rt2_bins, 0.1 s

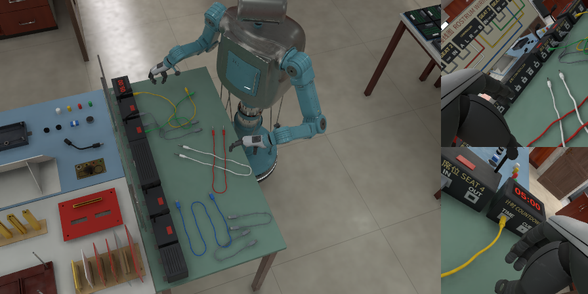R 334 -392 84, 1 -2 -100, 68 -74 2, 25, tips 15 27 124, 21 67 126, 4 67 125. L 422 254 183, 19 -23 -96, -61 74 -29, 96, tips 15 12 123, 21 -106 124, 4 -106 125. Base. Camera 1312 791 1795, -43 -33 -84, -65 76 4

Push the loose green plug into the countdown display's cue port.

0 125 129 127 128 127 106 187 128 128 128 128 128 128 128 128 128 128 128 128 128 128 128 0 128 128 128 128 128 128 128 128 128 128 128 128
